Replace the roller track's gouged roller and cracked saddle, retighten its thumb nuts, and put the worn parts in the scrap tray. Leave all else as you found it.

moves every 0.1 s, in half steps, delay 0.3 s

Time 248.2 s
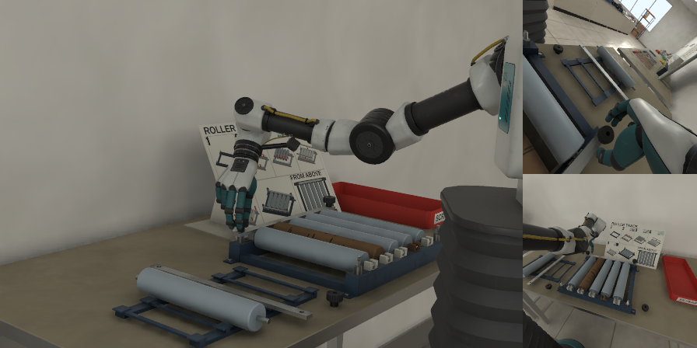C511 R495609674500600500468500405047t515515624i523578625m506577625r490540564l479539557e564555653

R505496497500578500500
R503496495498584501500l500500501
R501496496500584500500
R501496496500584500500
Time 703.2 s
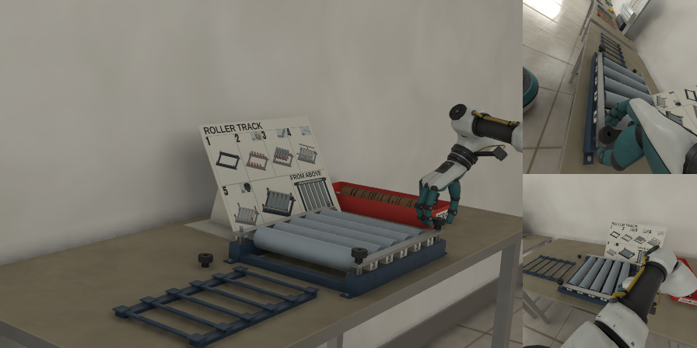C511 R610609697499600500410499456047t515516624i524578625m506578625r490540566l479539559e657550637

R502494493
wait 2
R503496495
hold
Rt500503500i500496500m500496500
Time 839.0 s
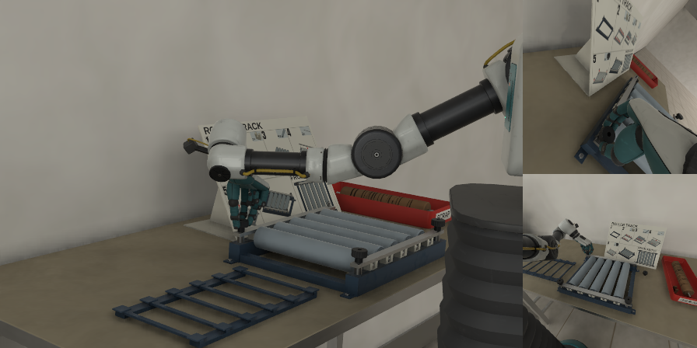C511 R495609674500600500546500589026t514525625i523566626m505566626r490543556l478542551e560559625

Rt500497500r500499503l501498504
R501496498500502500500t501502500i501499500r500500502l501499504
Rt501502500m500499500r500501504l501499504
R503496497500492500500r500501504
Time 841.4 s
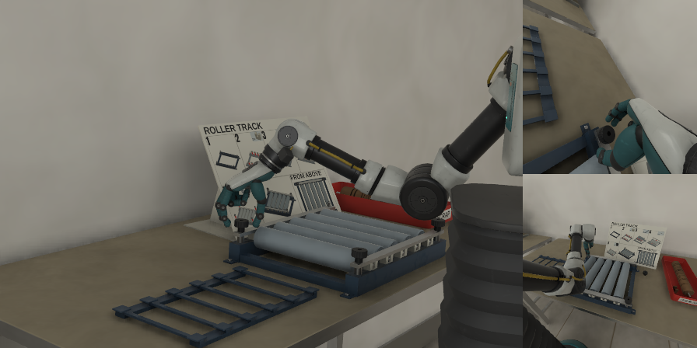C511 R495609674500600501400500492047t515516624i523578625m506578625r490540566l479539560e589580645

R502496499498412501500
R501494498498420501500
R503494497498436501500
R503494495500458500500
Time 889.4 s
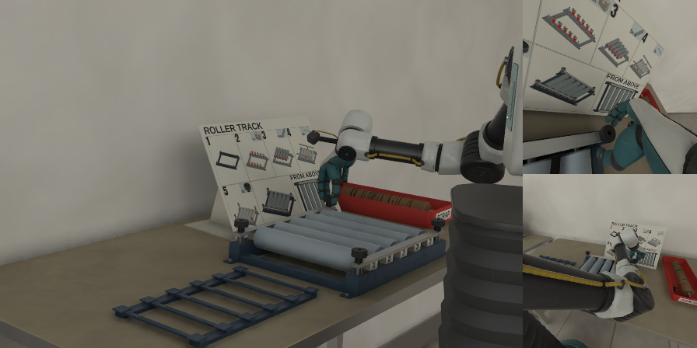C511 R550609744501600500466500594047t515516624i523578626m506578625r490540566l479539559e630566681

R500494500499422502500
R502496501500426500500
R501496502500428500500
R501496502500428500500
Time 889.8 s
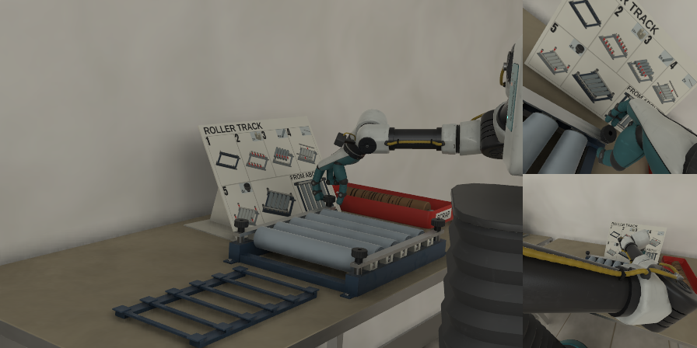C511 R550609743501600500422501563047t515516624i523578626m506578625r490540566l479539559e639554689

R500496500498428501500
R499496498498428501500
R499494496501428502500
R501496496501434502500
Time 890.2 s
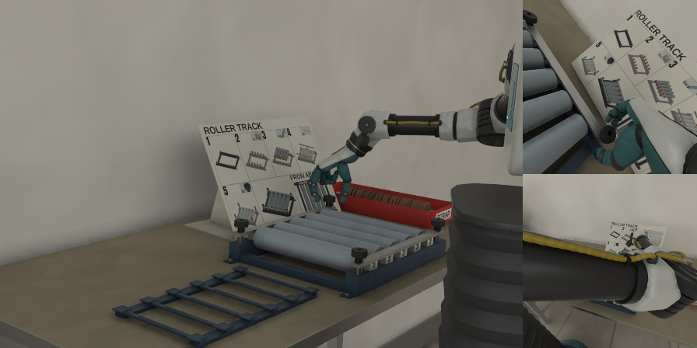C511 R550609744501600500402501519047t515516624i523578626m506578625r490540566l479539559e636549691

R501496496500444500500
R500496492500464500500
R500494492500482500500
hold
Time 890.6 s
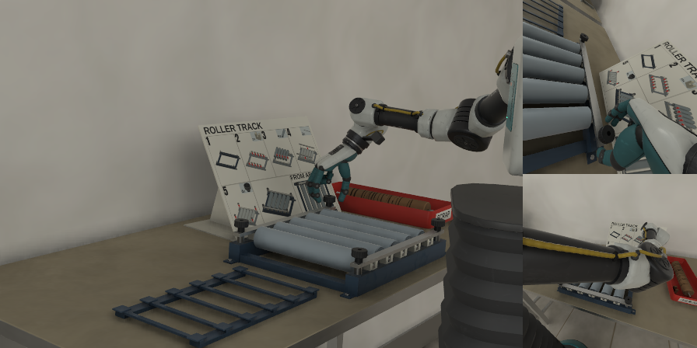C511 R550609744500600500404500474047t515516624i523578626m506578625r490540566l479539559e620551690

hold
hold
Rt500504500i500495500m500495500
R502496493
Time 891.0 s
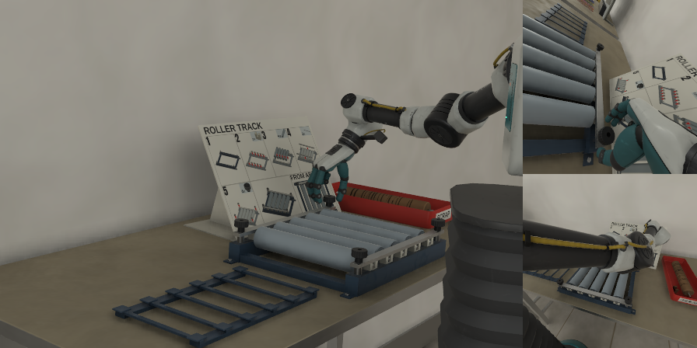C511 R549609744499600499409499458047t515516624i523578626m506578625r490540566l479539559e610549689

Rt500504500i500494500m500495500
R503494495502500499500t500504500i500494500m500495500
R503494495i500494500m500495500
Rt500503500i500494500m500495500
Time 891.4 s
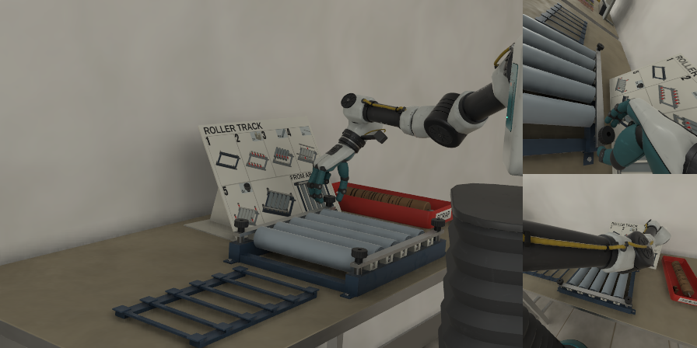C511 R549609744500600499409499458040t515519624i523574626m506574625r490540566l479539559e610549689

Rt500503500i500494500m500495500
Rt500504500i500494500m500495500
Ri500499499m500495500
Rt500508498i499494498m500496498
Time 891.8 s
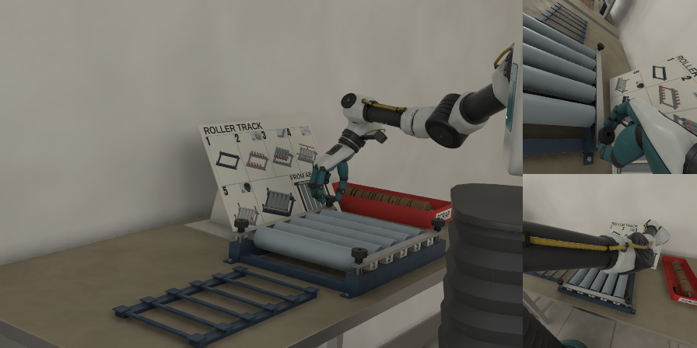C511 R549609744500600500409500458030t515522624i523567626m506568625r490540566l479539559e611549689

Rt502524493i498487495m499490495r500500497l500501498
Rt503535486i497481493m499484492l501500497
Rt502528491i498484495m500487495r500500497l501501497
R503494495500500500500i498483495m500487495r500500497l501501497
Rr500500497
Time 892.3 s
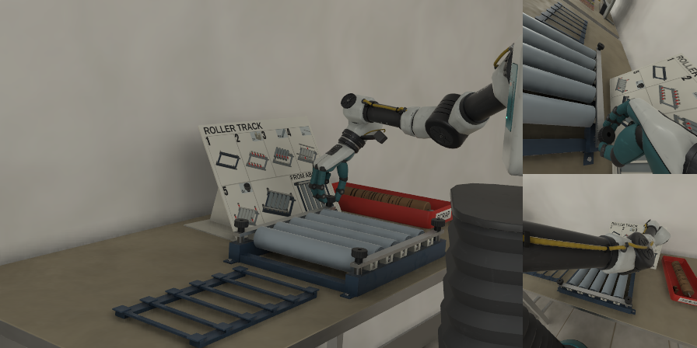C511 R549609744500600500409500458023t515525624i524564625m506564625r490540564l478539558e611549689

Rt503528490r500500497l500500498
Rr500500497l500500498
hold
R503496495500508500500r500501497l500501498
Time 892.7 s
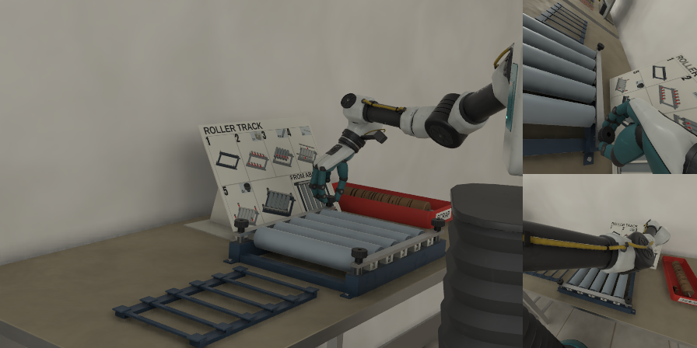C511 R549609744500600500409500458023t515525624i525563626m506564625r490540561l479540555e610549689

R503496495500520500500
R503496497502536499500
R505496497502550499500t504530489i496483494m499486494r499501499l500501499
R505496497500560500500t505534487i496481493m499484493
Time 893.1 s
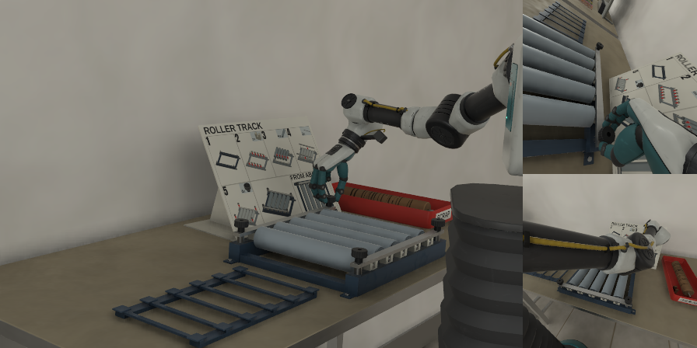C511 R549609744500600500408500461023t515526624i525563626m506564625r490541558l479541552e611549689

R503496497500564500500t505537484i496479491m499482491r500501499
R503496497500566500500t506538483i496478491m500481491r500501499
R503496495500566500500
R503496495501566502500i495478491
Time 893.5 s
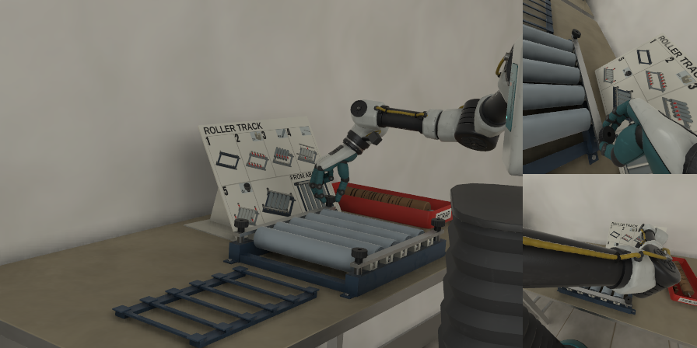C511 R550609744500600500400500493022t514526624i525563626m505564625r490542556l478542551e627551691

R503496495501564502500
R503496495502566499500
R503496495500566500500
R503496495500568500500
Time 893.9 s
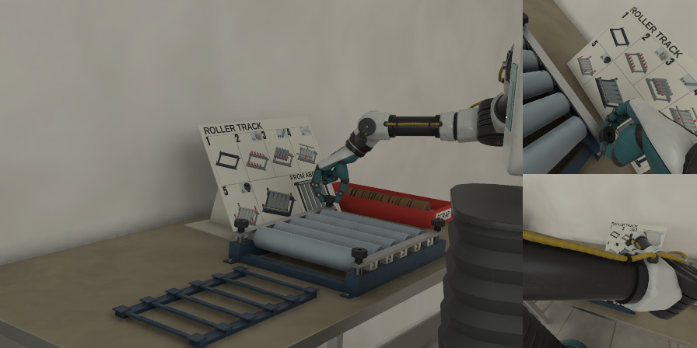C511 R549609744500600500406500534022t514527624i524563626m506564625r490543556l478542551e638549691

R503496495500566500500
R503496495499566498500
R503496495499566498500
R503496495499566498500
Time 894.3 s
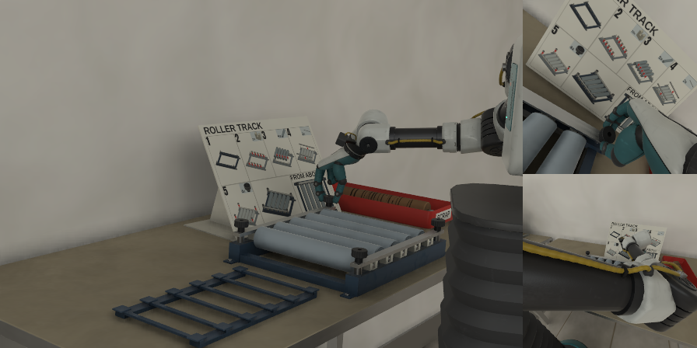C511 R549609744499600500429500570022t514527624i523563626m506565625r490543556l478542551e640554688

R503496495499566498500
R503496495499566498500
R502496493499566498500t507537483i497477490
R502496493499566498500
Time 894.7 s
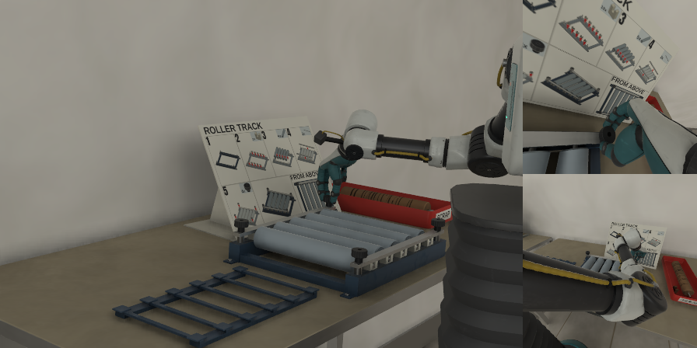C511 R550609744499600500464500593022t514527624i523564626m506565625r490543556l478542551e632564682

R502496493499566498500
R500496494499566498500
R500496494499564498500
R500496494499564498500
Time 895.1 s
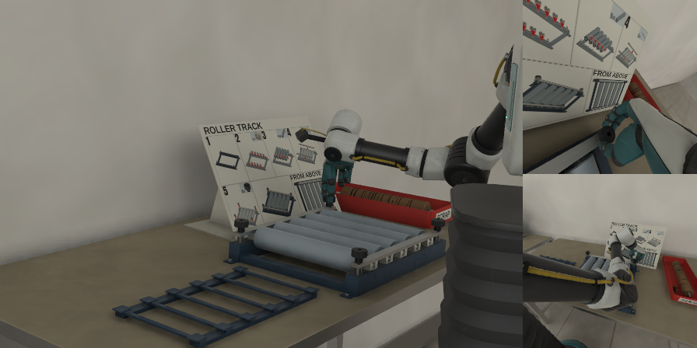C511 R550609744499600500506500600021t515527624i526563626m506564625r490543556l478542551e619571676

R500496494500564500500
R500496494500566500500
R500496494500566500500
R498496494499560498500
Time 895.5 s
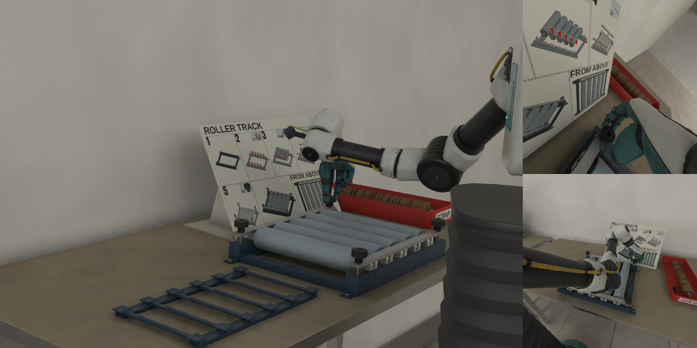C511 R550609744500600500546500589021t515527624i526563626m506564625r490543556l478542551e603571671

R498496494499546498500
R500494494498530501500t507537483i494477490
R500494494498514501500
hold
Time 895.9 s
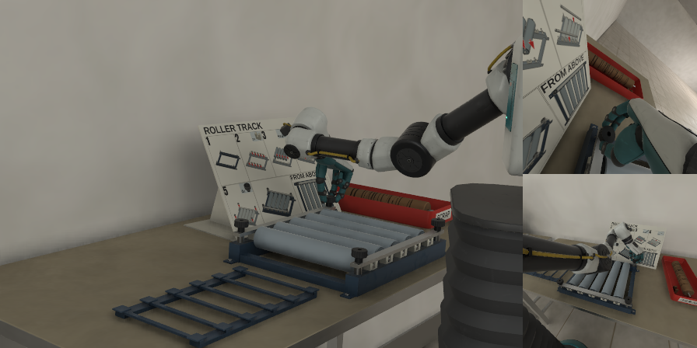C511 R550609744500600501578500563021t515527624i526563625m506564625r490543556l478542551e589563669

hold
Rt503536485i499476491m500483492
Rt501518495i500488497m500492497
Rt499500500i499500500m500501500
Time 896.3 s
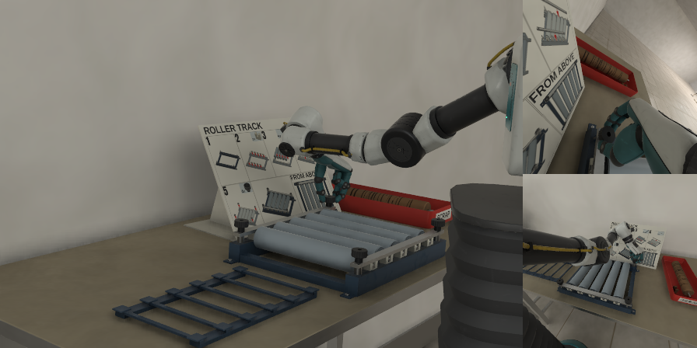C511 R550609744500600500583500555022t518527624i521564626m505563625r490543556l478542551e583558669

R498496494t499498500i499502500m500503500
Rt499496500i499504500m500504500
Rt498489500i500510499m501511500r500499502l500499502
Rt498490500i501512499m501514500r500499504l501498503
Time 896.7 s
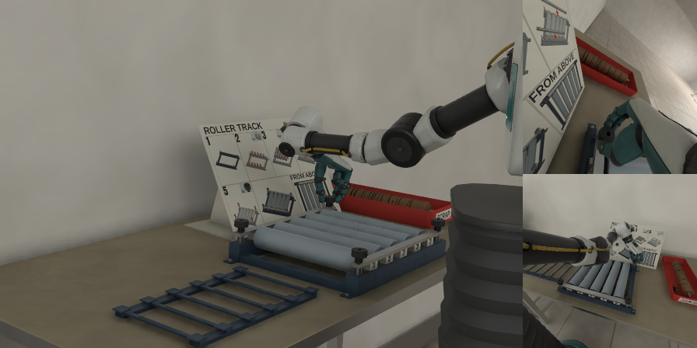C511 R550609744500600500583500555025t519525624i522566626m505565625r490543556l478542551e583558669

Rt498494500i502509499r500497505l501498506
Rt498499500i502503500m500503500r500499506l500499504
Ri501499500m500499500l500500503
Rr500501503l500500502
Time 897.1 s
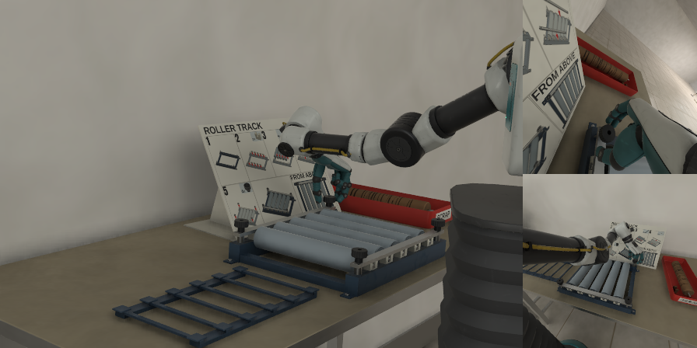C511 R549609744500600500583500556047t517516624i522578625m506578625r490541559l478540553e583558669

R503496497500490500500r500500502
R503496497500476500500r500500502l500500501
R503496497500456500500l500500501
R503494497502436501500r500500501
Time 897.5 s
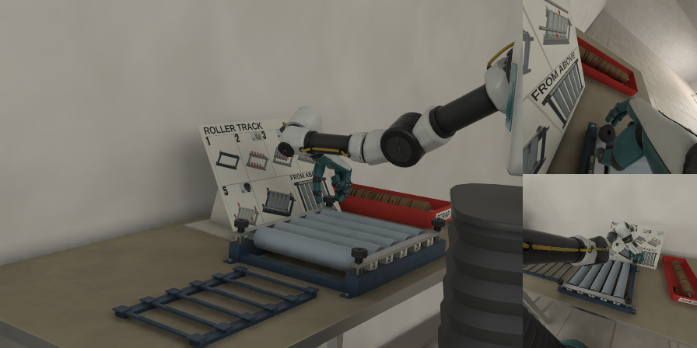C511 R550609744500600499583500556047t515516624i523578625m506578625r490541564l478540558e583558669

R503494497501422502500l501499501
R503496497500418500500
R501496498500418500500
R501496498500418500500
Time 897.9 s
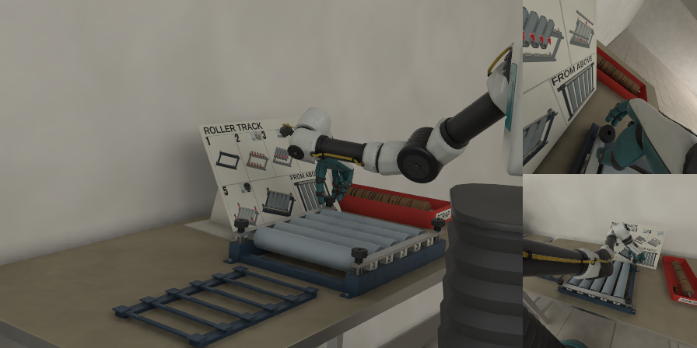C511 R550609744500600500561500579047t515516624i523578625m506578625r490540566l478540559e592566669

R501496498501418502500
R501496498501418502500
R501496498499418502500
R500494500498418501500
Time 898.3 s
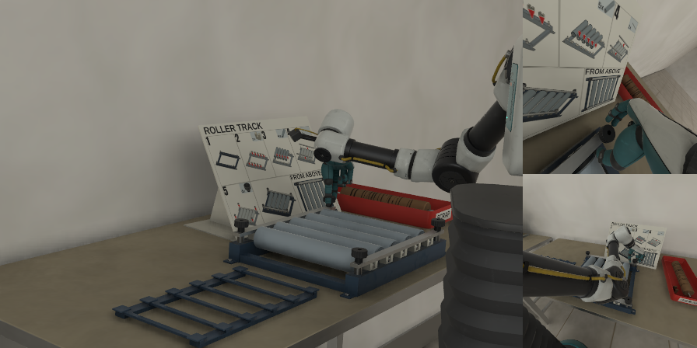C511 R550609744501600500511500599047t515516624i523578625m506578625r490540566l479539560e612572673

R500496500498420501500
R500496500501418502500
R501496498501418502500
R502494499499418502500
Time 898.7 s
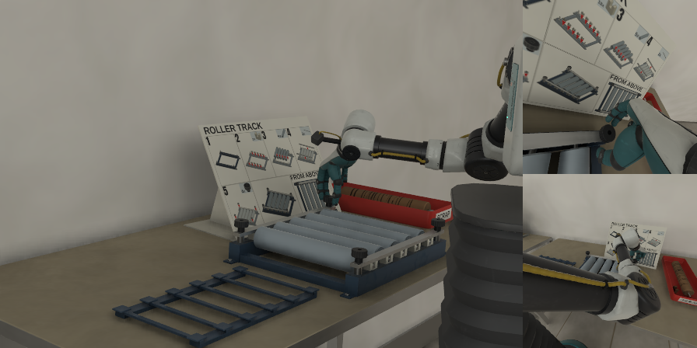C511 R550609744501600500458500591047t515516624i523578625m506578625r490540566l479539560e630566681

R500494500499422502500
R501496502499426502500
R501496502500430500500
R501494502500428500500
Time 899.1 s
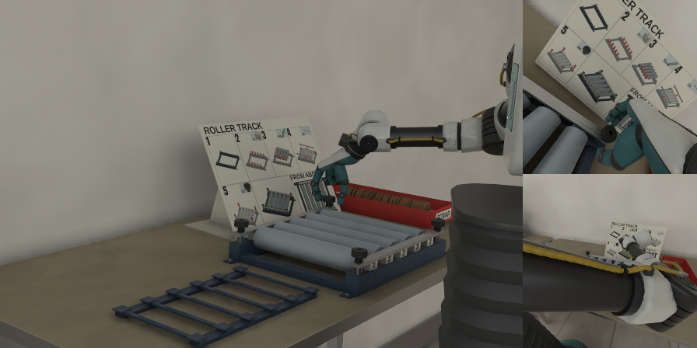C511 R550610743501600500417501556047t515516624i523578625m506578625r490540566l479539560e640553689

R500494500500428500500
R499496498498428501500
R501496496500428500500
R498496494501436502500
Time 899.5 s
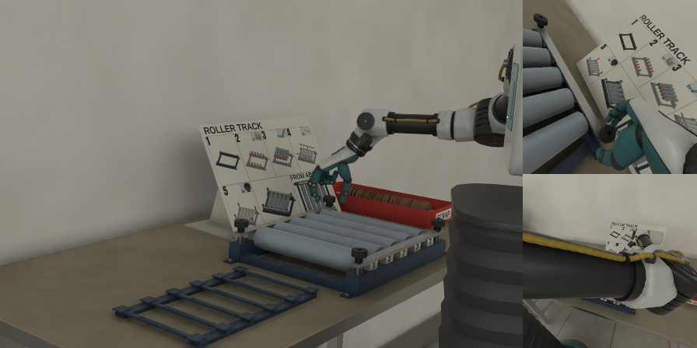C511 R550609744501600500401501512047t515516624i523578625m506578625r490540566l479539560e636549691

R500496494501446502500
R500496494500466500500
hold
R504496493501496498500
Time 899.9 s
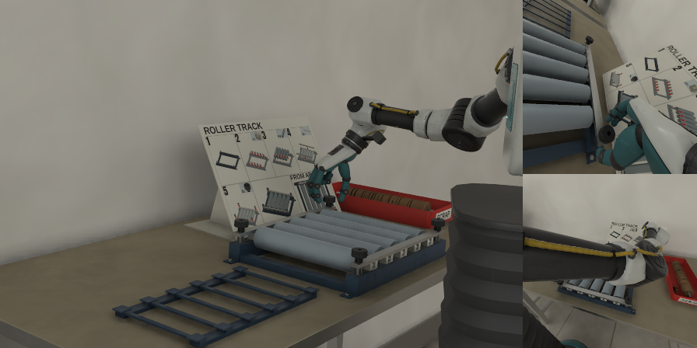C511 R550609744499600500405499469047t515516624i523578625m506578625r490540566l479539560e620551690

hold
R505494495
Rt500505500i501495500m500495500
hold
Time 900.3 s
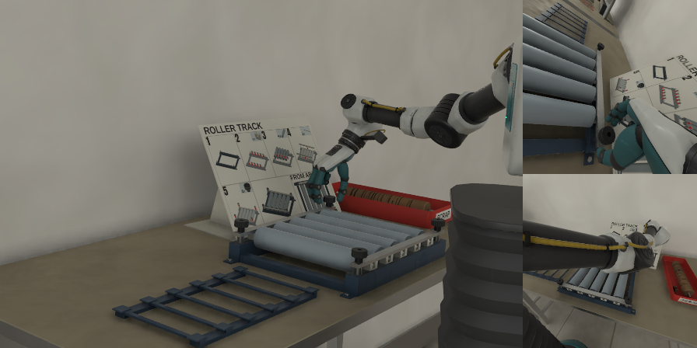C511 R549610744500600500409500458047t515516624i523578625m506578625r490540566l479539560e610549689

Ri500495500m500495500
Rt500504500i500495500m500495500
Ri500495500m500495500
Rt499503500i500495500m500495500
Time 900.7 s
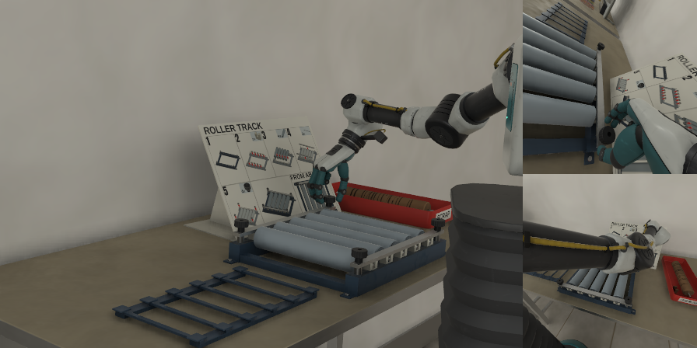C511 R550609744500600500409500458039t515520624i524574625m506574625r490540566l479539560e611549689

Rt499504500i500495500m500495500
Ri500495500m500495500
Rt500504500i500495500m500495500
Rt500503499i500498499m500498499
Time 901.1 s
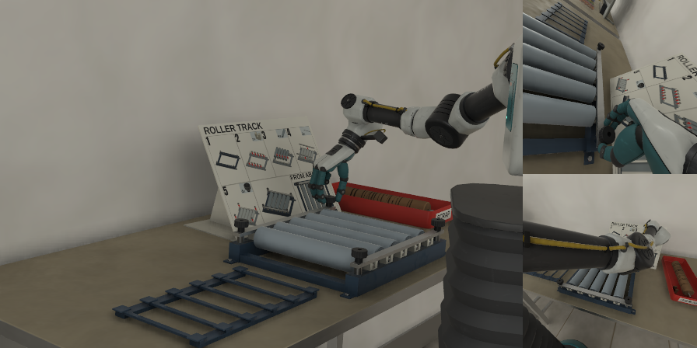C511 R550609744500600500409500458030t515523624i524568625m506568625r490540566l479539560e611549689

R503496495t502519495i498491497m500491496r500500498l500501498
Rt504534487i497484494m500485492r500500497l500500497
Rt505540482i497480492m499481490
Rm499481491r500500497l501500497
Ri497479492m499481491r500500497
Rl501501498
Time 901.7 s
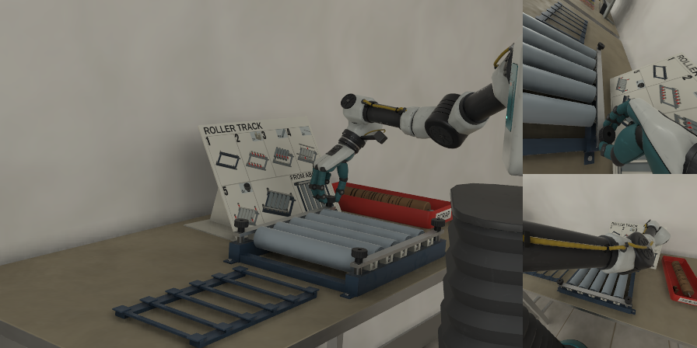C511 R550610744500600500409500458023t515526624i524565625m506565625r490540564l479539558e610549689

Rr500500497l500500498
hold
R501494496500508500500r500501497l500500498
R501494496500520500500
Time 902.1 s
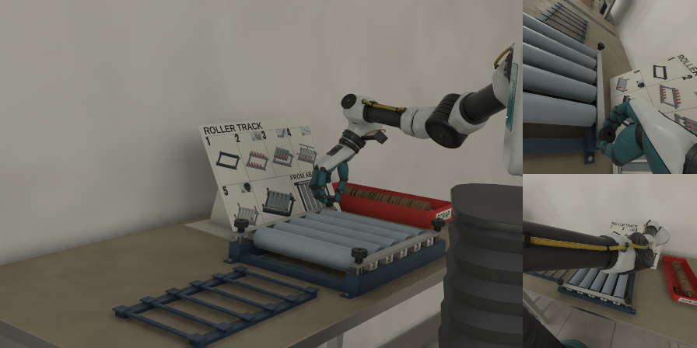C511 R550610744500600500409500458022t515527624i524564625m505564625r490540561l480540555e610549689

R501494498500538500500
R501494498502552501500t504538482r500501498l500501499
R503494497502562501500
R501494496501566502500
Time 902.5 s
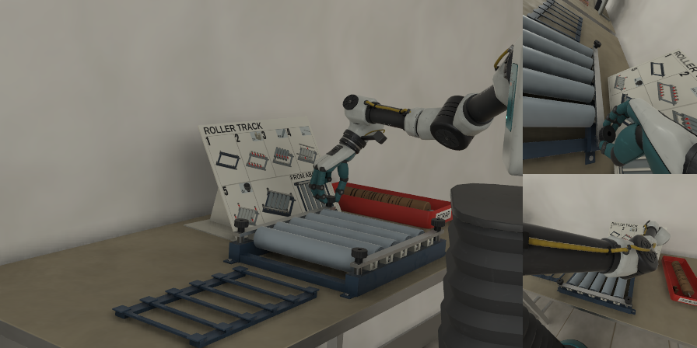C511 R550610744501600500406501465022t515527624i524564625m505564624r490541558l479540552e614550689

R501496496500566500500t504538483r499501499l500501499
R501494496500564500500
R501494496500564500500
R501496496501564502500
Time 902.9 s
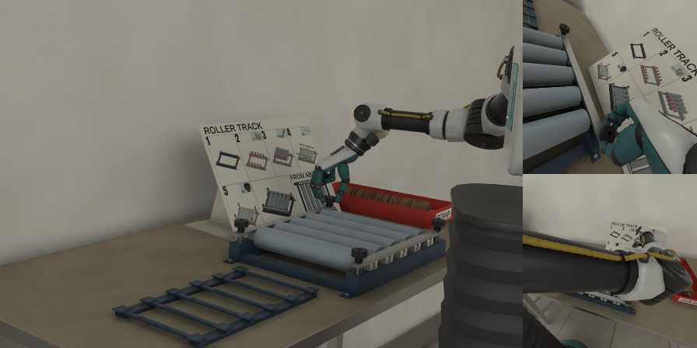C511 R550610744500600500400500505021t515528624i524564625m504564625r490542556l479541551e631550691

R501494496500566500500
R501494496500566500500
R501496498500566500500
R501494498500566500500
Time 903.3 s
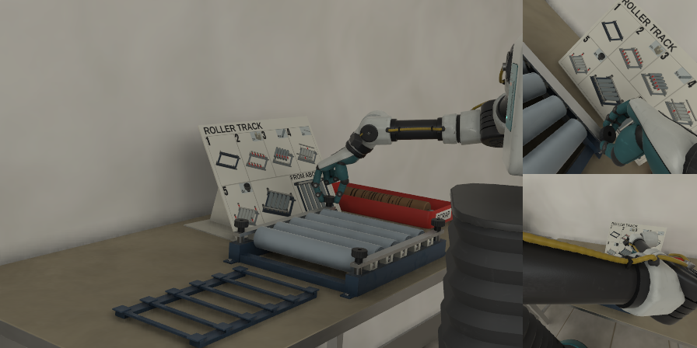C511 R550610744500600500411500545021t514528624i524564625m504565625r490542556l478541551e639549691

R501494498500566500500
R501496498499566498500
R501496498499566498500
R503496497499566498500
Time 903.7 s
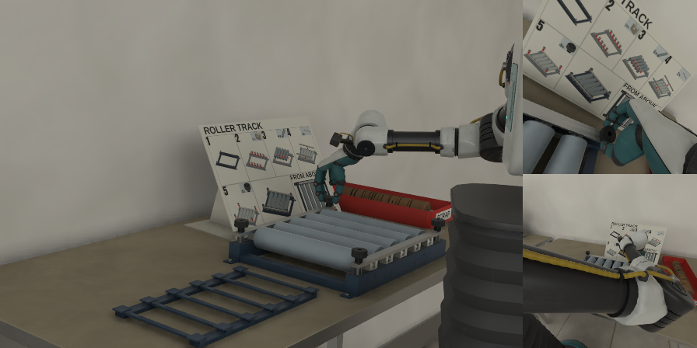C511 R550609744499600500437500578021t513528624i524564625m504565625r490542556l478541551e638557687

R503496497499566498500
R503496497499566498500
R503496495499566498500
R503496495499564498500
